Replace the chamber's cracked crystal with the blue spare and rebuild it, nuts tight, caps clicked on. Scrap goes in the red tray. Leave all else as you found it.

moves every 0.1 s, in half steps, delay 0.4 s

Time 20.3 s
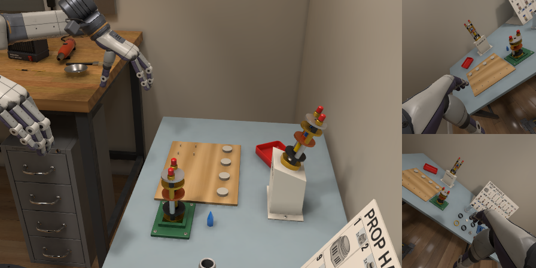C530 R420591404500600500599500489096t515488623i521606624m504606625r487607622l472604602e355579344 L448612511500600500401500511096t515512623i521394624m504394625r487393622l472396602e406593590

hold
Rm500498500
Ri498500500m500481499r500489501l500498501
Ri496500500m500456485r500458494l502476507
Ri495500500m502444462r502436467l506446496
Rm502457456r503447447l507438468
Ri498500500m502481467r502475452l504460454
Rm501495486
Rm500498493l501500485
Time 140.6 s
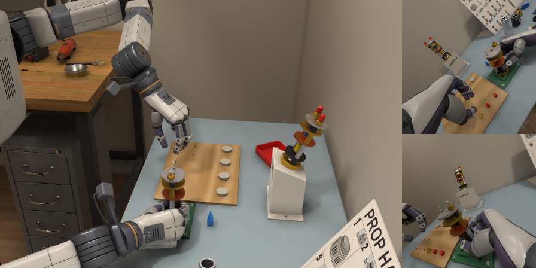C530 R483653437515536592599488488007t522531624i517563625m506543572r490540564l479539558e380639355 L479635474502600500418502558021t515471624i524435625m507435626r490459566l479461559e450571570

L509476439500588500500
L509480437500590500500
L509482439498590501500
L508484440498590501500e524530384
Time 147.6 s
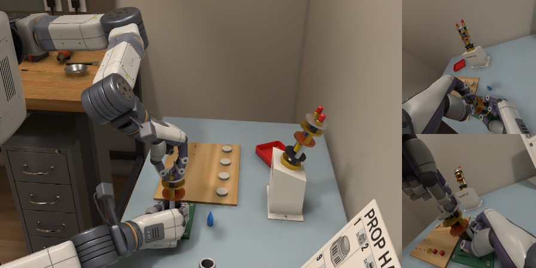C530 R483653437515536592599488488007t522531624i517563625m506543572r490540564l479539558e380639355 L482628434502600501418503443007t515464624i524443625m507443626r490457556l478458551e453575501

L505500502498594501500
L505504502498606501500
L505502502500612500500m500499499r500502504l501502502
L505504502500612500500i500499500l500501503
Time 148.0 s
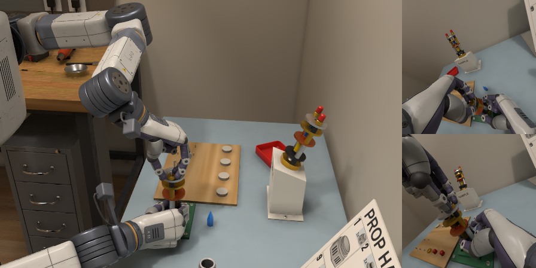C530 R483653437515536592599488489007t522531624i517563625m506543572r490540564l479539558e380639355 L482628434502600501403502476015t515469624i524439625m507439626r490457556l478458551e456574510

L505502502498606501500r500502507l501502506
L507504501498602501500l500501503e501524560
L506502499498596501500r500500503
L508502498498592501500r500500502l500501503
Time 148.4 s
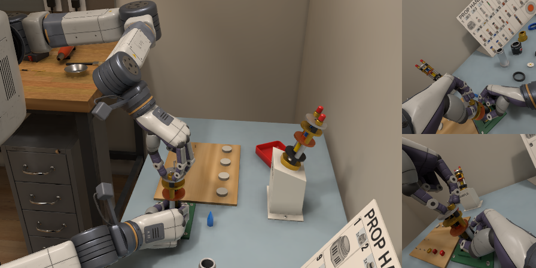C530 R483653437515536592599488488007t522531624i517563625m506543572r490540564l479539558e380639355 L482628434502600500412502548015t515469624i524438625m507438625r490459558l479459553e460578530

L506504499499590503500r500500502
L509504500501592502500
L506504499500594500500r500500502l500500502
L506504499500598500500
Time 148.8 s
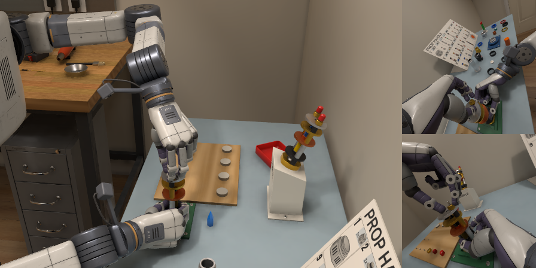C530 R483653437515536592599488488007t522531624i517563625m506543572r490540564l479539558e380639355 L482628434501600498461502592016t515469624i524438625m507438625r490459563l478461556e460583539

L505504497500606500500e497512410
L504504495500606500500e492488392
L504504495500600500500t500498500i500502500m500502500e486464384
L505506497500580500500t500495500i500505500m500504500
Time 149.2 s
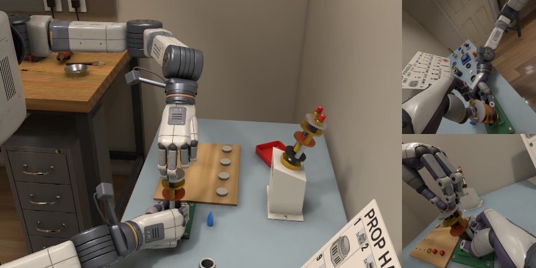C530 R483653437515536592599488488007t522531624i517563625m506543572r490540564l479539558e380639355 L482628435500600498524502597016t515469624i524438625m507438625r490459566l478461560e460591532

L508504498500560500500
L507508501500536500500t500496500i499505500m500504500
L506506499502516499500t500501500i499505500m500504500
L504506500502494499500m499500500e501494511
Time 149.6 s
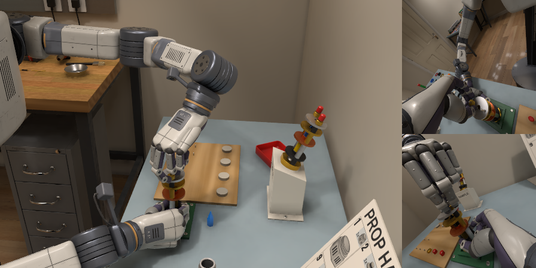C530 R483653437515536592599488489007t522531624i517563625m506543572r490540564l479539558e380639355 L482628434498600498579502562013t515467624i524439625m507440625r490459566l478461560e458587511

L504506500502476499500t500495498i500502498m499501499l501500499
L508506503500456500500t501488497i499503498m500502499r500500497l501500497
L505504502500440500500t501485496i499504498m500505498
L504504500500422500500t502488496i499505498e520502606
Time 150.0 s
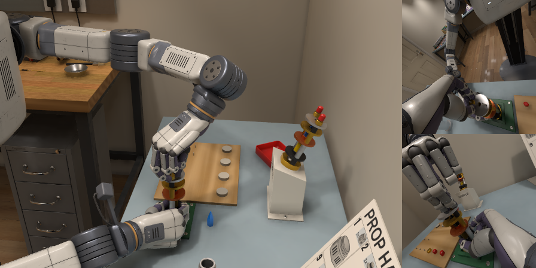C530 R483653437515536592599488488007t522531624i517563625m506543572r490540564l479539558e380639355 L482628434498600499587502549009t515467625i524444626m507443625r490459566l478461560e455586504

L504504500498408501500i498507497r500500497l501500497
L503504501498400501500e508476604
L502502499498398501500i498507498m500506497r499500497e500448583
L504502498498404501500t502490497r499500497l500500498e493422557
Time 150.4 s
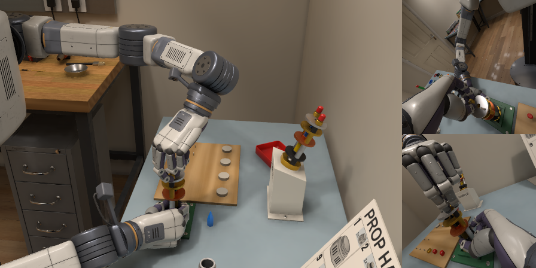C530 R483653437515536592599488488007t522531624i517563625m506543572r490540564l479539558e380639355 L483629434499600499568501574006t514463624i524443625m506442625r490459563l479461557e458587515

L504502498498414501500
L504502498498420501500
L504504498500422500500t502489497r500499498l500499498
L504504498501422502500e490454480
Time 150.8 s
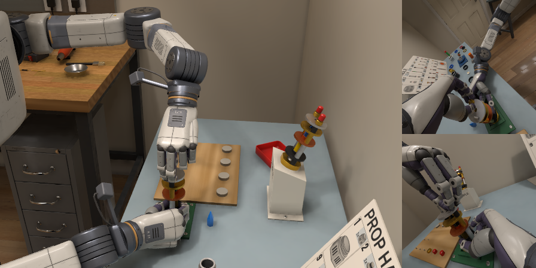C530 R483653437515536592599488488007t522531624i517563625m506543572r490540564l479539558e380640355 L482629434501600498499502600005t515463624i524443625m506443625r490460560l479461554e460578537

L503504496501418502500e501500479
L504504498498410501500r500499498l500499499
L504504498500400500500
L503504496500396500500
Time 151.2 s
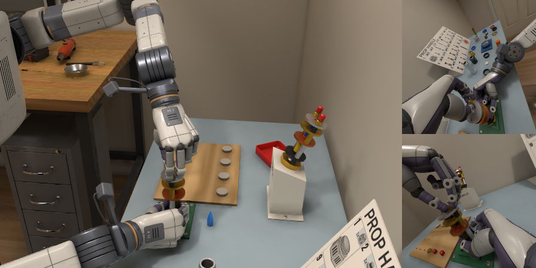C530 R483653437515536592599488489007t522531624i517563625m506543572r490540564l479539558e380639355 L482629434502600499448502585005t515464624i524443625m507443625r490459558l479460552e457564536

L504504495500394500500
L504504495500396500500e494532409
L504502495501396502500e499578411
L505504497501408502500
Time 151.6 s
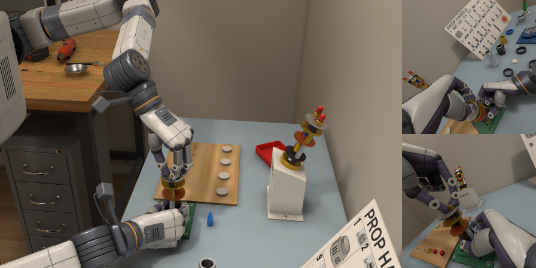C530 R483653437515536592599488488007t522531624i517563625m506543572r490540564l479539558e380639355 L482629434502600499410502544005t515464624i524443626m507443625r490458556l478459551e457564530

L504504498501424502500
L503504496501442502500
L504504498501460502500
L504504498501480502500
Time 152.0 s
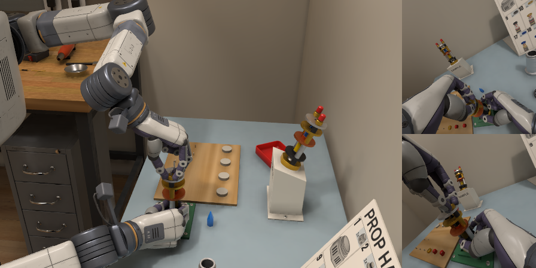C530 R483653437515536592599488488007t522531624i517563625m506543572r490540564l479539558e380639355 L482628434503600500405502469005t514464624i524444625m507443624r490458556l478459551e456573509

hold
hold
L504504498500500500500
Lt503489497i499505498m499505498r500499500l500499500
